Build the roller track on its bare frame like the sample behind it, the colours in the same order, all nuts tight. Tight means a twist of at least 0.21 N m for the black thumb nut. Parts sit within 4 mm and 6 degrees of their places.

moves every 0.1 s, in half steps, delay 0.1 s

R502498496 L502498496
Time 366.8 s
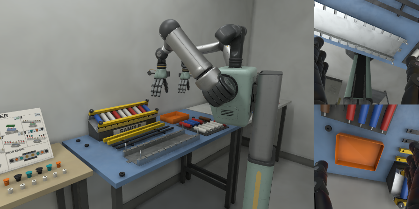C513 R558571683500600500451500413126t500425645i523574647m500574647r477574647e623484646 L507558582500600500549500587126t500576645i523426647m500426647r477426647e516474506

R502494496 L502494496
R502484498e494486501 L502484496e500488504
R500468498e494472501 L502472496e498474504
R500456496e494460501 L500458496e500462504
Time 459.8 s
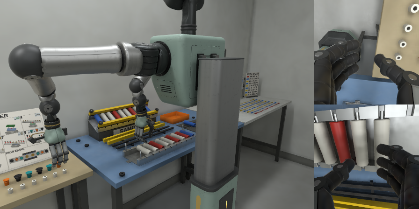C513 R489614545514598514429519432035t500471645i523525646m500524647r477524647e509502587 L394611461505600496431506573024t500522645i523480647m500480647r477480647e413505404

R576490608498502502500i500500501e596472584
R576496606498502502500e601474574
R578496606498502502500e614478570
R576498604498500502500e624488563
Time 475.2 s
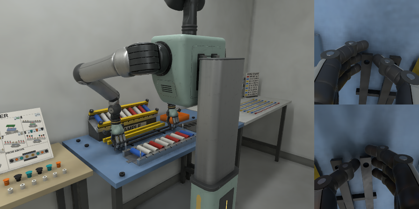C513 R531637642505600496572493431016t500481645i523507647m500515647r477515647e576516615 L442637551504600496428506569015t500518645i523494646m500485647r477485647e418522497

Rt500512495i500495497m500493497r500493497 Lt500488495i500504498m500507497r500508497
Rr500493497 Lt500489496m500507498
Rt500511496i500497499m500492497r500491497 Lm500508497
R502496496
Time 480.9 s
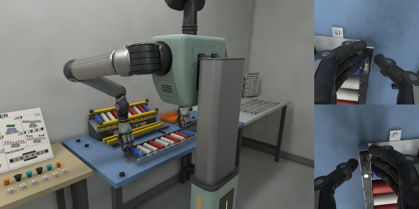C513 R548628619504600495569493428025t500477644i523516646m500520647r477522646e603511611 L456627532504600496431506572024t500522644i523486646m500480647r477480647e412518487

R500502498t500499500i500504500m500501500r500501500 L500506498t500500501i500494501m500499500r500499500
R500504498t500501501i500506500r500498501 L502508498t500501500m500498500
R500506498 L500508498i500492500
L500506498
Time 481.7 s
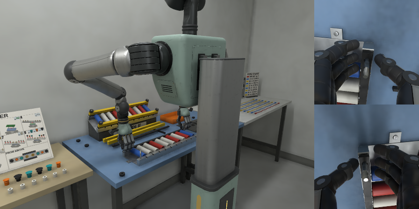C513 R549629620505600495569493428025t500478645i523520647m500520647r477520646e603511611 L456629532504600496431506572025t500522645i523480647m500480647r477481646e412519487

R494448497 L500452500r500497501
R487410509502500500500 L493416507r500499500
R474386523502498502500 L486390518502500502500
R451408548504498504500 L467408548504498504500r500501500
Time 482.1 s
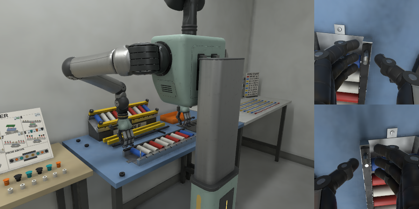C513 R546615621504600496569494428025t500478645i523520647m500520647r477520647e606506610 L455616534504600497431505572025t500522645i523480647m500480647r477479647e410509486

R428448574506498503500e434478523 L446446578505498506500e513460529
R408482595507498505500e405486531 L431484604505498506500e523478544
R403506603507496505500e392496528 L426512613507496505500e530500553
R413546592507496505500 L432552600507496505500
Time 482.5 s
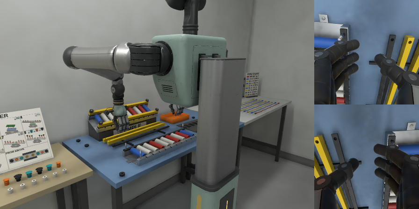C513 R530606638500600500570500429025t500478645i523520647m500520647r477520647e589503615 L443607552500600500430500571025t500522645i523480647m500480647r477479647e414504494

R424580577 L444586579
R447588552 L461590551502500504500
R467572530504500502500 L475568529
R487542511 L489538509
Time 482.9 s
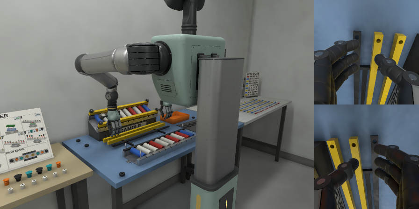C513 R515622654499600501571502430025t500478645i523520647m500520647r477520647e569512615 L431623568498600502429497570025t500522645i523480647m500480647r477480647e422515504

L498514498
hold
hold
hold
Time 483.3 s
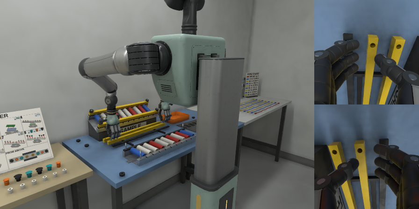C513 R514625654498600503571503430025t500478645i523520647m500520647r477520647e568514615 L430626569498600503429496570025t500522645i523480647m500480647r477480647e422516504

hold
hold
R500500496
hold
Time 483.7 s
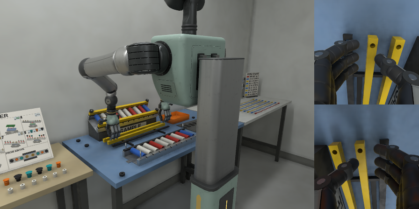C513 R514626655498600503571503430025t500478645i523520647m500520647r477520647e568514615 L430626569497600503429496570025t500522645i523480647m500480647r477480647e422516504

hold
R500496498
hold
R500502498 L498502498
R496512500 L494512501
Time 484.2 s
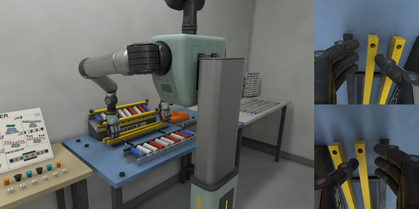C513 R514626655498600503571503430025t500478645i523520647m500520647r477520647e567514615 L430626569497600503429496570025t500522645i523480647m500480647r477480647e422516504

R492524505 L492522503
R491532507 L490528505
R493532507500500500500t500504500i500497500m500497500r500496500 L490530505t500497500i500503500m500503500r500504500
R496522502t500506500i500495500m500495500r500494500 L494522503t500495500i500505500m500506500r500506500
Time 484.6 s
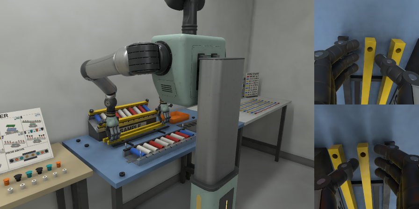C513 R512632656498600503571503430025t500478645i523520647m500520647r477520647e562519614 L428632570498600503429496570025t500522645i523480647m500480647r477480647e425520506

R500512498500500502500i500495500m500495500r500494500 L500514498t500495500i500505500
R502504496t500506500i500495500m500495500r500493500 Lt500495500i500505500m500506500r500506500
R502500496500500500500t500501499i500495500m500495500r500498499 L500500496t500495500i500505500m500506500r500506500
Rt500502499i500499500m500499500r500497499 Lt500500499i500502500m500501500r500501500
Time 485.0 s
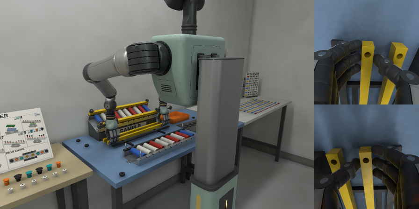C513 R512634657497600502571504430016t500482646i523515647m500516647r477515648e561520613 L428634571497600503429496570016t500518645i523485647m500485647r477485647e426522506

Rt500507497i500498499m500498499r500496498 Lt500495498i500502499m500503499r500503499
Rt500512496i500496498m500497498r500494498 Lt500490496i500504498m500505498r500505498
Rt500515494i500493497m500494497r500492497 L500500498t500485494i500506497m500507497r500507497
Lt500486495
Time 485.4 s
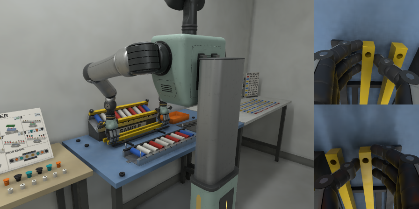C513 R512635657497600502571503430014t500484645i523515647m500515646r477515647e561520613 L428635571498600503429496570014t500517645i523486647m500486647r477486647e426522506

Li500507498m500507497r500508497
Rm500494498r500492497
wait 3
R502498496
L502498496
R502496496
hold
hold
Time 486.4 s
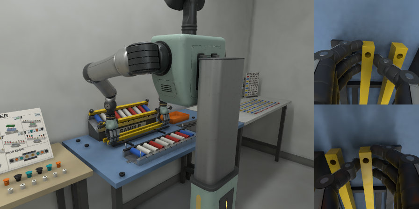C513 R512635657497600502571503430013t500484645i523515646m500515646r477514647e561520613 L428635571497600503429496570013t500517645i523486647m500486647r477486647e426522506

R503482494 L505484493
R509466489 L511468489
R516444480 L516446480
R525428469 L525430469
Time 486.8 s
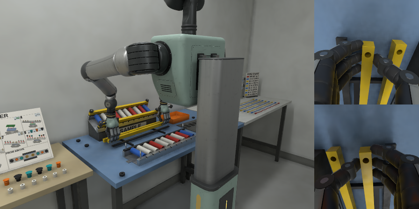C513 R514629655498600502571503430013t500484645i523515646m500515646r477515647e567516615 L430629569497600503429496570013t500517645i523486647m500486647r477486647e423518504

R539422453 L533426456e469450473
R550430440 L544436445500500498500
R553450434498502498500e570470496 L548452440
R551474434498504498500e558480494 L548470438498502498500
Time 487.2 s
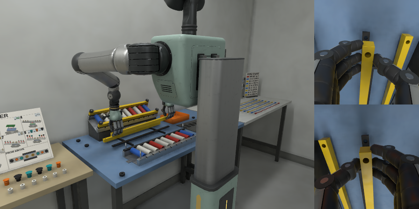C513 R524615644498600502571503430013t500484645i523515647m500515646r477514647e585507615 L439615559498600503429496570013t500517645i523486647m500486647r477486647e416509496

R549490432 L546488439
R549496434498502498500 L544498441498502498500
R549498434 L546502441
R551500434498502498500 L546502439500502498500
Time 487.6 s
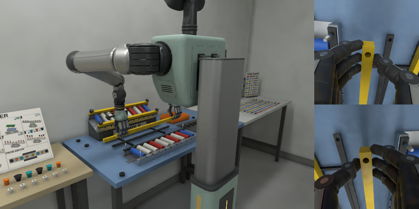C513 R535614630499600502570502428013t500484645i523515647m500515646r477515647e599506612 L449614547498600502430497572013t500517645i523486647m500486647r477486647e413509491

R551506436 L544506441500502498500
R546510441498502500500 L538508446498502498500
R533508456 L530508459
R521502472 L519504472
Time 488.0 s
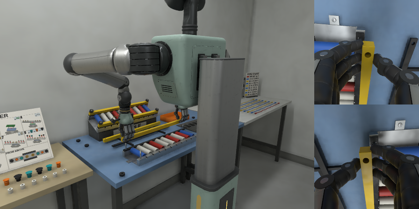C513 R545616619499600501569501427013t500484645i523515646m500515646r477515647e609507608 L458616536499600501431498573013t500517645i523486647m500486647r477486647e411511489

R510498485 L508500485
R503498494
hold
hold
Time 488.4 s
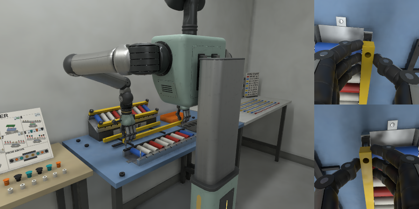C513 R546616617499600500569501427013t500484645i523515646m500515646r477515647e611508608 L459616534499600501431499573013t500517645i523486647m500486647r477486647e411512489

hold
R502498500 L502500498
R502500500
R500502500 L500500498
R500504500 L500502498
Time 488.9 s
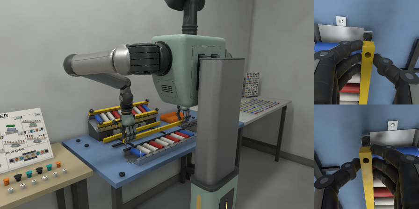C513 R546616617499600500569501427013t500484645i523515646m500515646r477515647e611508608 L459616535499600501431499573013t500517645i523486647m500486647r477486647e412512489

R502504498 L500506498
R502506498 L500508498
R502508498 L500510496
R500510498 L500510496
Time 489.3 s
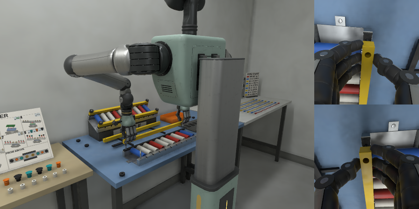C513 R546618618499600500569501428013t500484645i523515646m500515646r477515647e610508608 L459618535499600501431499573013t500517645i523486647m500486647r477486647e412513489

R500508498 L498508496
R502508496 L498508496
R502508496 L500510496
R500508496 L502510496
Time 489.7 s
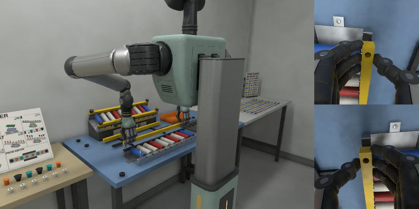C513 R546621617499600500569501427013t500484645i523515646m500515646r477515647e609509608 L459620535499600501431499573013t500517645i523486647m500486647r477486647e412515489

R500508498 L500508496
R500508498 L500508498
R500508498 L500508498e502502504
R500508498 L500508496e502500504
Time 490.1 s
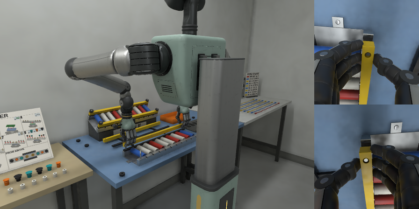C513 R546623618499600500569501427013t500484645i523515646m500515646r477515647e608510609 L459623535499600501431499573013t500517645i523486647m500486647r477486647e413516490

R500508498 L498508496
R500508498 L498510496
R500508496 L500510496
R500508496t500510497i500494498m500495499r500494498 L500508496t500490496i500505498m500505498r500506497
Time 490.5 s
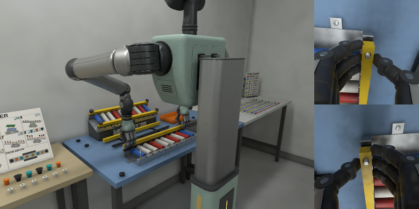C513 R546625618499600500569501428013t500484645i523515646m500515646r477515647e607511609 L459625535499600501431499573013t500517645i523486647m500486647r477486647e413517490

R502506496t500503499i500498499m500498499r500498499 L500506498t500497499i500502499m500502499r500502499
Rt500499500i500501500m500501500r500501500 Lt500501500i500499500m500499500r500499500
R500498498
Rt500499500i500501500m500501500r500501500 Lt500501500i500499500m500499500r500499500
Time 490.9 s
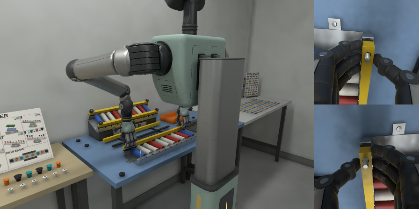C513 R546627617499600500569501427017t500482645i523516647m500516646r477516647e607511609 L459626535499600501431499573016t500519645i523485647m500484647r477484647e413518490

Ri500501500m500501500r500501500 Lt500501500i500499500m500499500r500499500
Rt500497500i500503500m500503500r500503500 Lt500503500i500497500m500497500r500497500
Rt500496500i500504500m500504500r500504500 Lt500505500i500496500m500496500r500496500
Rm500503500 Lt500503500i500496500m500496500r500496500
Lt500501500
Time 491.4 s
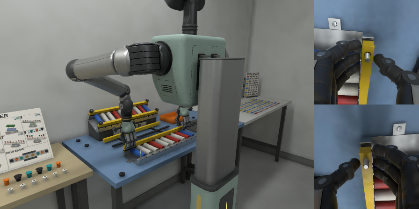C513 R546627618499600500569501427022t500479645i523519647m500519646r477519647e607511609 L459626535499600501431499573022t500522645i523482647m500482647r477482647e413518490

R500492496 L500494498
R500468496e500486500 L502474498
R498440500e506472499 L500446500
R486412518500500498500e500468502 L485418514
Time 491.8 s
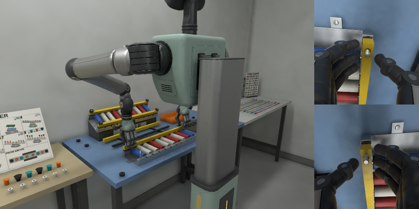C513 R546620618499600500569501428025t500478645i523520647m500520647r477520647e608508609 L459620535499600501431499573025t500522645i523480647m500480647r477480647e412514490

R470402539498500496500 L469406534498500498500
R445430568497498494500 L446430562496498496500
R425470591495496494500 L431472584493496495500
R413500602495496494500 L424506595493496495500
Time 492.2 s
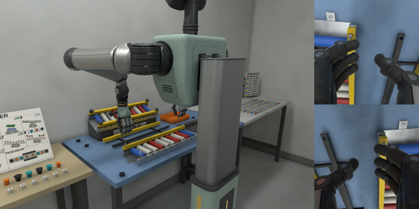C513 R535606631501600498570498428025t500478645i523521647m500520647r477520647e597504613 L449606547502600499430502571025t500522645i523480647m500480647r477480647e413505492

R414522598495498494500 L429530588496498496500
R437560569498498496500e377530513 L448568560498498498500e538534552
R464594538500498498500e400550503 L469596532
R488594515 L489590509502500500500
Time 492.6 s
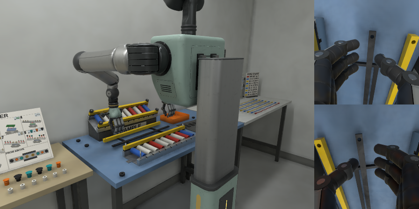C513 R520619648505600495571493430025t500478645i523521647m500520647r477520647e572510616 L436620562505600495429507570025t500522645i523480647m500480647r477480647e420512502

R500572502 L500564500
R504538496 L502534496
R504512496
R500500498502500500500
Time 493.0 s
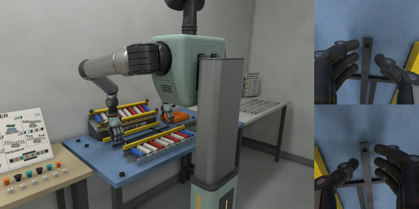C513 R520629648505600495571493430025t500478645i523521647m500520647r477520647e568515615 L436629563505600496429506570025t500522645i523480647m500480647r477480647e422518503

hold
R502498496
hold
hold
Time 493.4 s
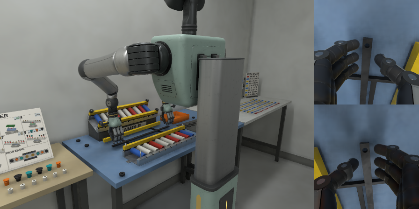C513 R520629648505600496571494430025t500478645i523521647m500520647r477520647e568516615 L436629563505600496429506570025t500522645i523480647m500480647r477480647e422518503

R500512496 L502514496
R500526496500498502500t500503500i500498500m500498500r500497500 L504530496498498500500t500498500i500503500m500503500r500503500
R502534496t500506500i500495500m500495500r500494500 L504536496t500494500i500506500m500506500r500507500
R502532498i500495500 L502530498
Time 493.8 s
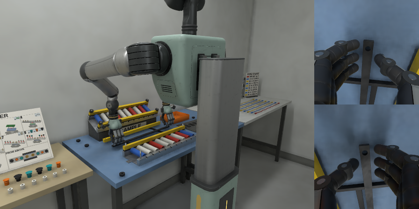C513 R520633648504600496572494430023t500479645i523520647m500519647r477519647e567517615 L437633563505600495429507570023t500521645i523481647m500481647r477481647e423520504

R502522496t500506500i500495500m500495500r500493500 L500520496t500494500i500506500m500506500r500507500
R502506496t500501500i500494500m500495500r500493500 L502508496t500499499i500506499m500506499r500507499
Ri500497500m500499500r500499499 L502502496t500497499i500502499m500502499r500503499
Rt500506498i500498499m500498499r500496498 Lt500492497i500504498m500504498r500505498
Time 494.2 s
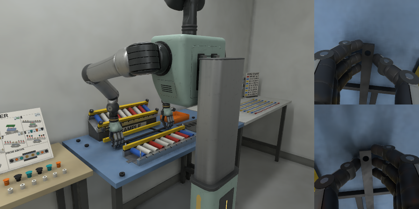C513 R521637648504600496572494430016t500481646i523514647m500515647r477514648e566520614 L437637562505600495429507570015t500519645i523486647m500486647r477487648e425523505

Rt500513495i500497498m500497498r500495497 Lt500486495i500505498m500505498r500506497
Rt500516493i500495497m500495497r500493497 Lt500485494i500506498m500506498r500507497
Rt500515494m500494498
Ri500493498r500492497 Lr500508497
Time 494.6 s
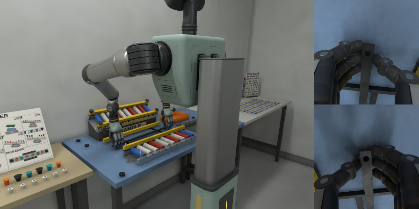C513 R521637648504600496572494430013t500484645i523515646m500515646r477514647e566520614 L437637563505600495429507570013t500517645i523486647m500486647r477486647e425523505

Rt500513495 Lt500487495
hold
R500494496 L500496496
R502480496 L502482496
R504460496 L501460494
R507434487 L507434491
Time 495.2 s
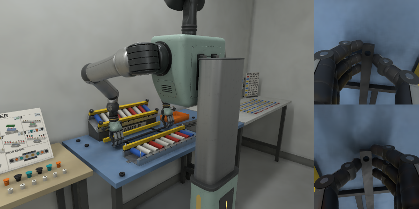C513 R521633648504600496572494430013t500484645i523515647m500515646r477514647e568518615 L437633562505600495429507570013t500517645i523486647m500486647r477486647e423521504

R514418478 L516420482
R532420460500502500500 L532422464
R546436443 L546436447500502500500
R553464432e574476492 L554462438
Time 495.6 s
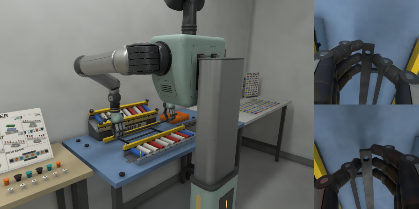C513 R527618641504600496571494430013t500484645i523515647m500515646r477514647e583509615 L443618556504600495429506570013t500517645i523486647m500486647r477486647e417512498

R554488428e563490491 L555486436
R554498428498502500500e563498487 L553498436
R555498430e559500486 L551498436500502498500
R555498430500502500500 L555498436
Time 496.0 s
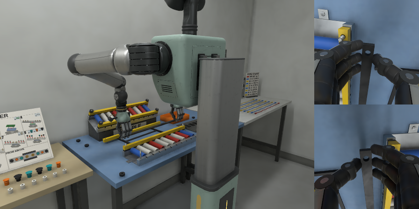C513 R540616626504600496570494429013t500484645i523515647m500515646r477514647e599507612 L454616542504600496430506571013t500517645i523486647m500486647r477486647e413512492

R554498428 L557498431
R556498427 L557500431500502500500e495506492
R558498427498502500500 L555502432e500504500
R559498429 L555502432e502510502
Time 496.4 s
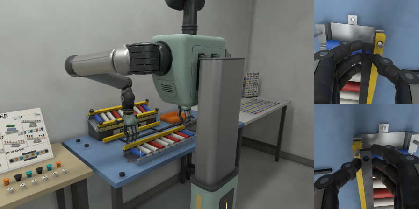C513 R552616611504600496570495428013t500484645i523515647m500515646r477514647e613508607 L466616528503600496431505572013t500517645i523486647m500486647r477486647e412513490

R557500429 L555502432
R555504432500502498500 L551508434500502498500
R553510436 L547514436
R543510451 L537512450
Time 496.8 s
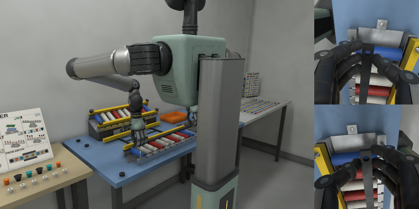C513 R565617597504600496569494428013t500484645i523515647m500515646r477514647e625509599 L477618515504600496431506572013t500517645i523486647m500486647r477486647e413518491

R529506467 L524506465
R516502482 L510502481
hold
hold
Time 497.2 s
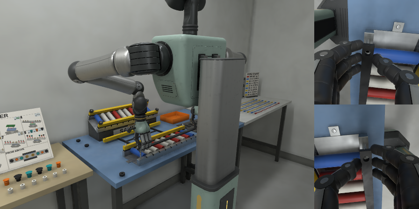C513 R569618593504600496569494428013t500484645i523515647m500515646r477514647e629509596 L481619511504600496431506572013t500517645i523486647m500486647r477486647e414520492

hold
R500498500
R500500502 L502498496
R500502502 L502500496
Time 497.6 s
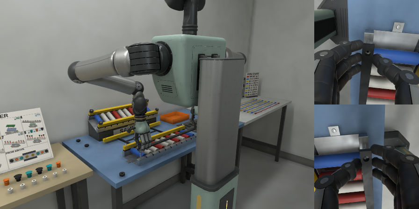C513 R568619593504600496569494428013t500484645i523515647m500515646r477514647e629509596 L481619511504600496431506572013t500517645i523486647m500486647r477486647e414520492

R500504502 L500502496
R500504500 L500504496
R502506498 L498508496
R502508498 L498510496
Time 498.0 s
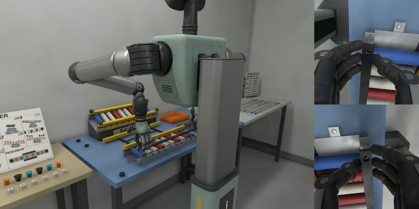C513 R569620593504600495569494428013t500484645i523515647m500515646r477514647e628509597 L481620511504600496431506572013t500517645i523486647m500486647r477486647e415521492

R500510500 L500510496
R500510500 L500510498
R502510500 L500510498
R502510498 L498510496
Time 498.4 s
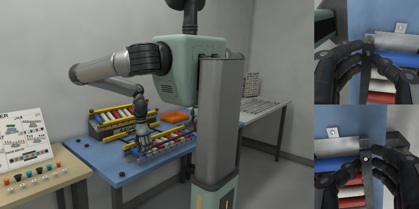C513 R569623593504600496569494428013t500484645i523515647m500515646r477514647e627510598 L482622511504600496431506572013t500517645i523486647m500486647r477486647e415523492

R500510498 L498510496
R500510498 L498510496
R500510500 L500510496
R500510500 L500510496
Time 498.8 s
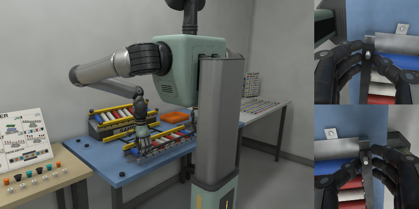C513 R568625593504600496569494428013t500484645i523515647m500515646r477514647e626510599 L481625511504600496431506572013t500517645i523486647m500486647r477486647e415524491

R500510498 L498510496
R500508498 L498510496
R500508498 L498510496
R502508498i500492497m500493498 L500510496
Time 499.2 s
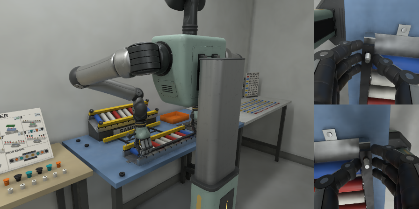C513 R568628593504600495569494428013t500484645i523515647m500515646r477514647e625511599 L481627511504600496431506572013t500517645i523486647m500486647r477486647e415526491

R502508498 L500510496
R500510498 L500510496
R500510498 L500510496
R502508498t500506498i500496499m500497499r500496499 L500510496t500493498i500503499m500503499r500504499
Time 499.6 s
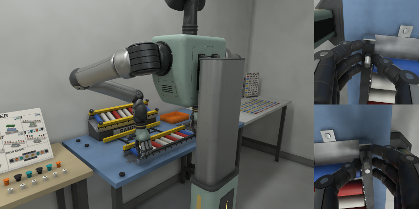C513 R568630593504600496569494428013t500484645i523515647m500515647r477514647e623512600 L481629511504600496431506572013t500517645i523486647m500486647r477486647e416527491

R502504498t500501500i500500501m500499500r500499500 L500506496t500501500i500501500m500501500r500501500
Rt500499500i500501500m500501500r500501500 Li500499500m500499500r500499500
Rm500501500 Li500499500m500499500
Rt500499500i500501500m500501500r500501500 Lt500500499i500498500m500498500r500499500
Ri500502500m500502500r500502500 Lt500501500r500498500
